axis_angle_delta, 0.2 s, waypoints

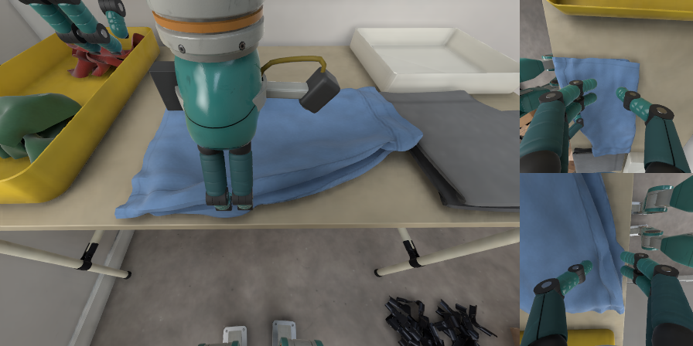R 314 27 56, 1 0 -100, -100 -1 -1, 39, tips 0 -29 145, 12 28 147, -12 28 147. L 432 171 173, 0 0 -100, 100 1 0, 26, tips 0 22 145, 12 -21 146, -12 -21 147. Base. Head 0 54. Camera 181 0 248, 58 0 -81, 0 -100 0

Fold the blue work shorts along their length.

right position: 0.2 -0.1 -1.0; rotation: 0.09 1.00 -0.01 0.6; gripper: 4.1; thumb: 0.0 -0.1 0.1; index: 0.0 0.1 0.0; middle: 0.0 0.0 0.0
left position: 0.0 0.0 0.0; gripper: 2.7; thumb: 0.0 0.0 0.0; index: 0.0 -0.1 0.0; middle: 0.0 0.0 0.0
base: 0.0 0.0 0.0
